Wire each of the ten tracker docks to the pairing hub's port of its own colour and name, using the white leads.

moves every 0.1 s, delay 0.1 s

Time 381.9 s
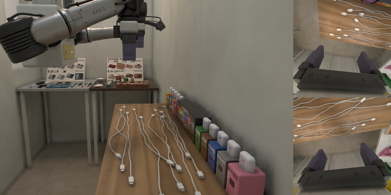C512 R487507437500600500508500400094e420493402 L491497550500600500509500400094e475470628

hold
B500497500
B500488500
B500476500
B500464499
B500454499
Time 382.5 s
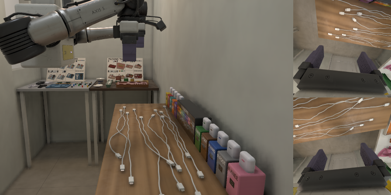C512 R487507429500600500508500400094e421493393 L492497542500600500509500400094e475470619

B500445499
B500439499
B500435499
B500433499
B500434500
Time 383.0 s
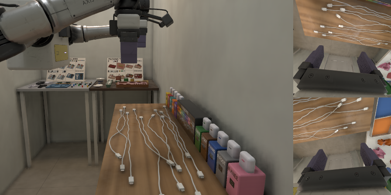C512 R489507396500600500508500400094e423493361 L495497509500600500508500400094e479470587

B500437500
B500442499
B500449499
B500458499
B500469500
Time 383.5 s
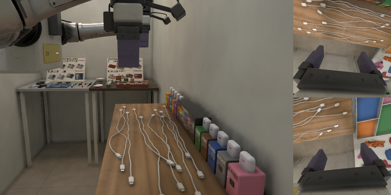C512 R492506366500600500507500400094e425493331 L497497478500600500508500400094e481470557

B500480500
hold
hold
hold
hold
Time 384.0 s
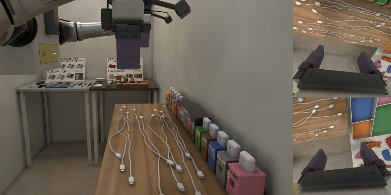C512 R492507362500600500507500400094e425493326 L497497475500600500508500400094e481470552

hold
hold
hold
hold
R500502500 L500502500
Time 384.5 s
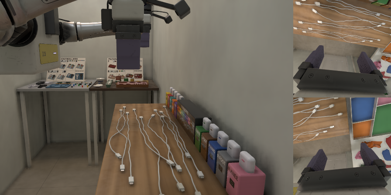C512 R492507361500600500507500400094e425493326 L497497474500600500508500400094e481470552

R500506500e500506500 L500506500e500506500
R500513500e500514500 L500513500e500514500
R500520500e500520500 L500520500e500520500
R500525500e498521499 L500525500e500523500
R500527500e498522499 L500527500e500524501
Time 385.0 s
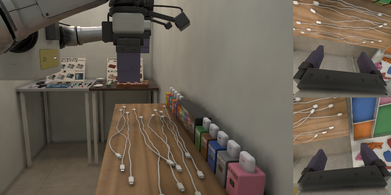C512 R492515361500600500507500400094e425500326 L497505474500600500508500400094e481478552

R499525500e499523500 L500525500e500524500
R500522500e500522500 L500522500e500523500
R500522500e500522500 L500522500e500522500
R500521500e500523500 L500521500e500522500
R500521500e500522500 L500521500e500522500
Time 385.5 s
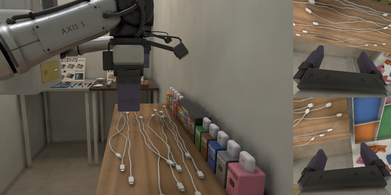C512 R492527361500600500507500400094e425512326 L497518474500600500508500400094e481490552

R500521500e500522500 L500521500e500521500
R500522500e500522500 L500521500e500521500
R500521500e500521500 L500521500e500521500
R500519500e501521500 L500519500e500520500
R500512500e503520501 L500513500e500515500
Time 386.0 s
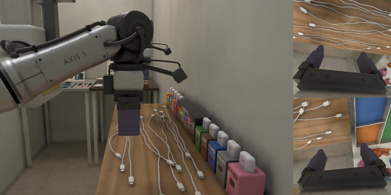C512 R492538361500600500507500400094e425523326 L497529474500600500508500400094e481501552

R500505500
hold
hold
hold
hold
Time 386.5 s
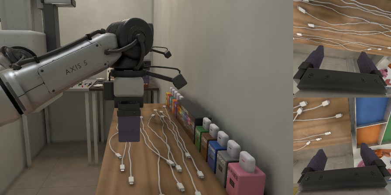C512 R492540361500600500507500400094e425526326 L497530474500600500508500400094e481503552

R506504502500505500460e505502501 L502505505500495500460e498496506
R512507503500511500460e509502503 L505510511500489500460e495490513
R515509504500516500460e510501503 L508513516501484500460
R515510504499518499500e510497503 L509513517501482499500
R515511503499519499460e508497502 L509515516500482499460
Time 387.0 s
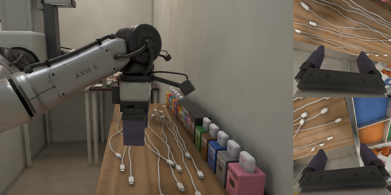C512 R498543363500600499487499401082e430526328 L500535480500600501528501404081e480501558

R514511502499519499460e509498503 L509514516500482499460
R514511503500519499467e510502504 L509514517501481500468
R515511503500519499500 L509515517501481500500
R516510503500519499500 L509515517500481500500
R516510503499519500500e513504506 L510515517500482499500
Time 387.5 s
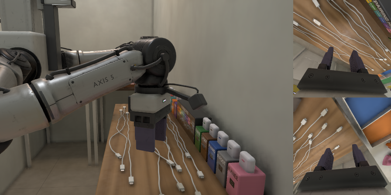C512 R505549364501600499453499412054e435528330 L505543489500600502559501420040e478505565

R515510503499519500500e513501506 L510515516501482499500
R515509503500519499500 L510514516501481499500
R514510503500519499500 L510514517501481500500
R514510503499519499500 L511514519500481500500
R515510504499519499500 L511514518500481499500
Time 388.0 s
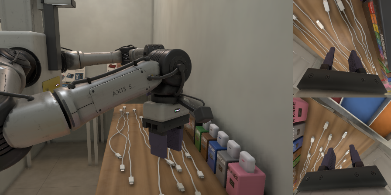C512 R513554366501600497425499434040e442531334 L510551498500600503583501445040e476509571

R516509503499519500500 L510515517501482499500
R516510503500519500500e512501507 L510516516501482500500
R515510503500519499500e510497505 L510515516500482500500
R515510503499519499500 L509514517500481499500
R515511504499519499500 L509514517501481499500
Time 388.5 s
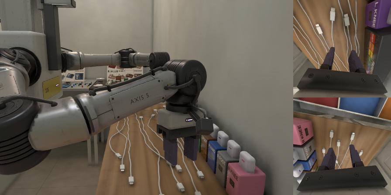C512 R522559367500600496407499464040e448533338 L516559507500600504597501476040e474513576

R515511504499519499500 L509514517501481499500
R515511502500518499500 L509515517501482499500
R514512502500516500500 L509515516500484500500
R513512503499514500500 L509513515500487500500
R510510503 L507510511500492500500
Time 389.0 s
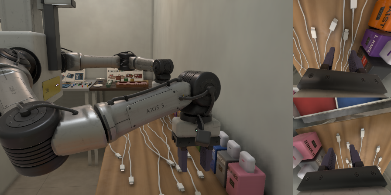C512 R529565369499600495400499495040e455537343 L520566516499600505600500507040e472517579

R507506502500503499500 L504506507
R503503500
R501501500 L500501500
hold
hold
hold
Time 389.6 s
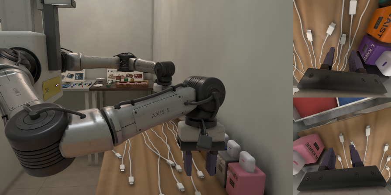C512 R531567370500600495400500498040e456537344 L521568518499600505600500509040e471518580

R500506499500500500482 L500506500499500500484
R500513499 L500512501498500499500
R499520499 L499519502497500499500
R499523500 L499523502497500500500
R499523500 L499522501
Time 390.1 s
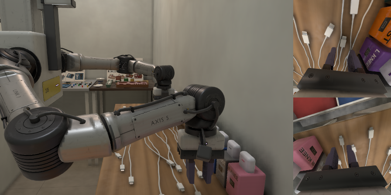C512 R531575369500600495400500498022e455540345 L521575518500600501600500509025e470522581

R500520500 L500519500
R500513500 L501512500
R500508500 L500508500
hold
L500501500
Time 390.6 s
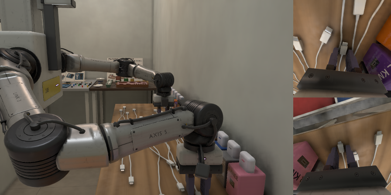C512 R531581369500600495400500498022e454543345 L521581518500600501600500509024e470526581

hold
R500501500500500500477 L500500500500500499475
hold
hold
hold
hold
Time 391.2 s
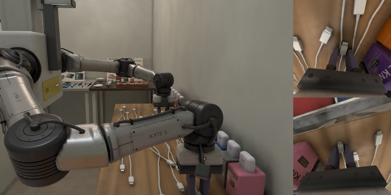C512 R531581369500600496400500498012e454543345 L521581518501600501600499509018e470526581

hold
hold
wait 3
R500497500 L500492500
R500493500 L499484500
R500488500 L499477499500504500500
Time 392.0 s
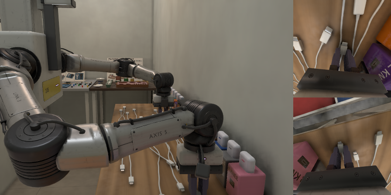C512 R531580369500600495400500498012e454542345 L521579518501600501600499509015e470524581

R501486501500499500500 L499476497500508501500
R501482501500495500500 L499475496500513501500
R500479502500490500500 L498475495500517500500
R499476503500486500500 L499478491500518500500
R499475506499483501500e504487499 L499482485500518500500
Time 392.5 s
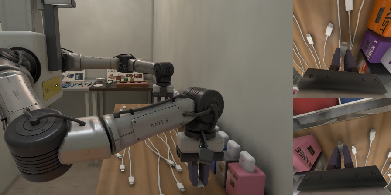C512 R531571370501600495401500488012e455539344 L520566516501600501599500488015e471518581

R497476512499482501500 L500487480500518500500
R494478519500482500500 L501491476500519500500
R492484525501482500500 L501496475500519501500
R490489528501482500500e504490500 L501499474500519501500
R489493529500483500500e504489500 L501499474499518500500e510496480
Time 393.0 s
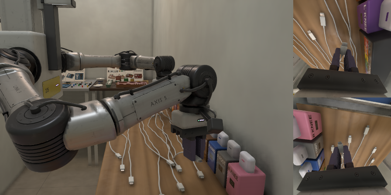C512 R528560379502600495410500456012e457534344 L521561505500600501589501455015e476516571

R489495528500483500500 L501499474499518499500
R489496529500482500500 L501500475500518499500
R488496530500482501500e506492503 L501501475500519500500
R488495528500483501500 L501500475500519500500
R488494526501483500500 L501500475500518500500
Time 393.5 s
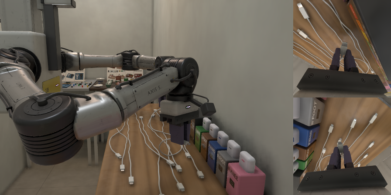C512 R522557395503600495429499430012e460530346 L521561491500600500569500428015e480515560

R488495528501482500500e507496505 L501500475500518500500
R488495530500482500500e509491506 L500501476500519500500
R489495530500482500500e511493509 L501500475500519500500
R490495530500483500500e512497511 L502500475500518500500
R490495527500483501500e511498510 L503502475500518500500
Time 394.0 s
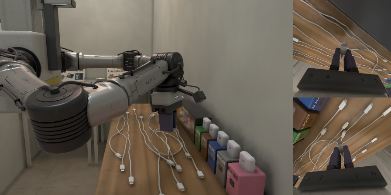C512 R516555410505600497456499410012e464528350 L522561477500600500540500408015e483515548

R490495525501482500500e510494509 L504505476500518500500
R491496522501482500500e507490505 L507508479500517500500
R492497519500482500500e507493506 L509512482499515499500
R494497516500483500500e507496507 L512516487499510499500
R494499514500483500500 L512518493500505500500
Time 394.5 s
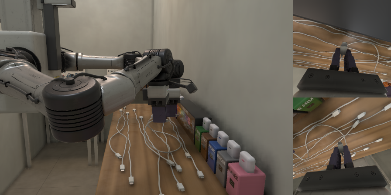C512 R511553422505600499487499401012e469525353 L526565466500600500511500401015e484517536

R495499510500485500500 L509514497
R497499507500487500500 L505509499
R499499504 L503505500
hold
hold
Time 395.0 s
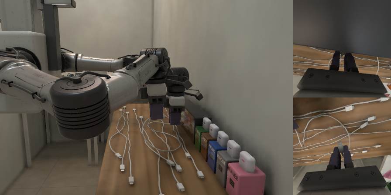C512 R509552426505600500508499400012e470525355 L529571465500600500509500400015e484520533

hold
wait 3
R500500500500499500500 L502501501
L505502502
L506503502
L506503501
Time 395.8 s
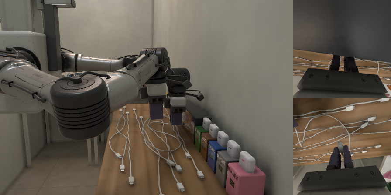C512 R509552426505600500509499400012e470525355 L531571466500600500509500400015e484520533

L506503501
L505502501
L505500501
L507499501
L509498501
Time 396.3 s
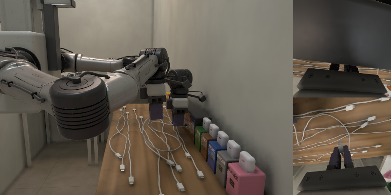C512 R508552426505600500508499400012e470525355 L532572466499600500509500400015e484521531

L511497501
R502499500 L509498502
L509498503
hold
L506498502
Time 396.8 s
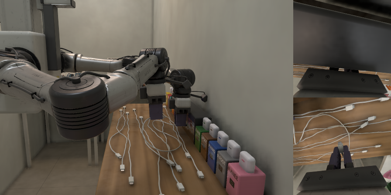C512 R508552426505600500509499400012e470525355 L534572466499600500508500400015e484520530

L502498502
L499499501
hold
L498499501
hold
